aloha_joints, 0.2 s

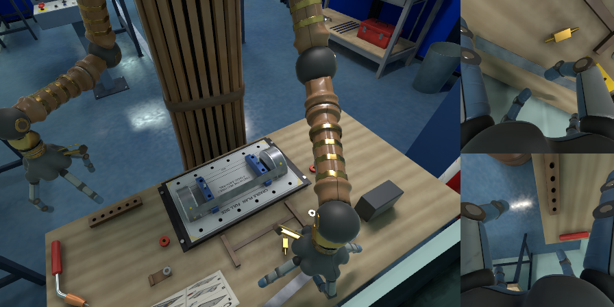R joints -20 -26 52 116 21 -98 15, 300 -521 151, 0 0 -100, 76 -64 0, 149, tips 0 -84 179, 144 0 159, 0 85 179, -146 0 158. L joints 16 30 -43 58 20 -82 23, 711 155 66, 0 -1 -100, -100 -6 0, 44, tips 0 32 163, 144 0 159, 0 -32 163, -146 0 157. Torso joints 694. Base. Camera 885 -69 813, -65 11 -75, 23 97 -6
[0.276, 0.517, -0.744, 1.020, 0.351, -1.423, 0.410, 0.23, 0.000, 0.032, 0.163, 0.144, 0.000, 0.159, 0.000, -0.032, 0.163, -0.146, 0.000, 0.157, -0.355, -0.460, 0.901, 2.032, 0.363, -1.719, 0.266, 0.76, 0.000, -0.084, 0.179, 0.144, 0.000, 0.159, 0.000, 0.085, 0.179, -0.146, 0.000, 0.158, 0.694, 0.000, 0.000, 0.000]

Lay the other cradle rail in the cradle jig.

[0.236, 0.538, -0.734, 0.912, 0.365, -1.342, 0.402, 0.22, 0.000, 0.032, 0.163, 0.146, 0.000, 0.158, 0.000, -0.031, 0.163, -0.146, 0.000, 0.158, -0.355, -0.459, 0.902, 2.032, 0.363, -1.719, 0.265, 0.77, 0.000, -0.084, 0.179, 0.147, 0.000, 0.157, 0.000, 0.085, 0.179, -0.145, 0.000, 0.158, 0.694, 0.000, 0.000, -0.001]
